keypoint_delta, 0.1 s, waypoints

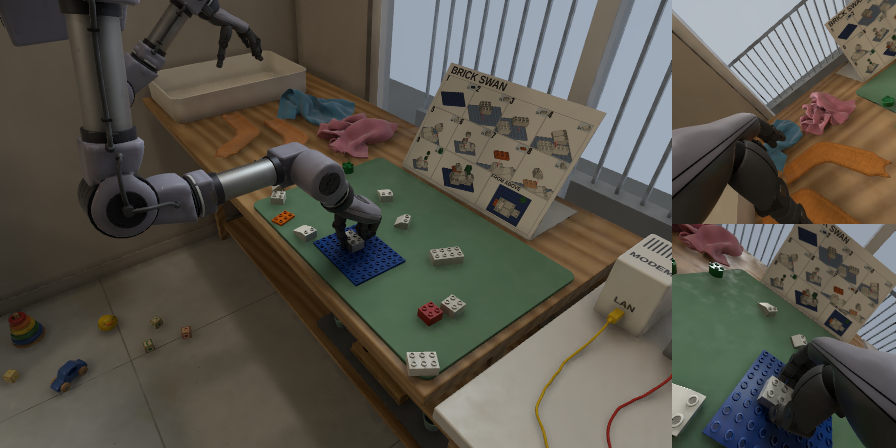R 30 597 750, -6 100 1, 82 5 57, 25, tips 14 25 124, 22 65 124, 5 65 124, -12 43 55, -28 40 50. L -269 369 1258, 0 100 0, -82 0 -58, 96, tips 15 12 123, 26 -105 124, 5 -106 125, -16 -106 122, -40 -102 103. Base. Camera 631, -1 60 80, 100 1 0

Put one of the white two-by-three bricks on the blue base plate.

R501501501510499506486499490t500501500i500499500m500499500r500500500l500499500 L500500500499499500500500500t500500500i500500500m500500500l500500500 B500500500
